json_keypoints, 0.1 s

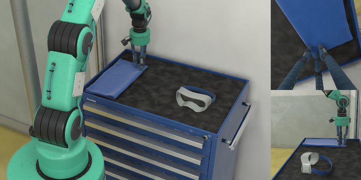R 504 613 984, 0 0 -100, -85 52 0, 28. Camera -38 -1116 2082, 24 79 -57, 96 -29 -1
{"arm": {"points": [503.5, 612.8, 1103.8, 524.6, 599.9, 984.0, 483.4, 625.2, 983.7]}}

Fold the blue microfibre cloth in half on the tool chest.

{"arm": {"points": [499.1, 601.7, 1139.8, 520.4, 588.9, 1019.9, 479.1, 614.3, 1019.7]}}
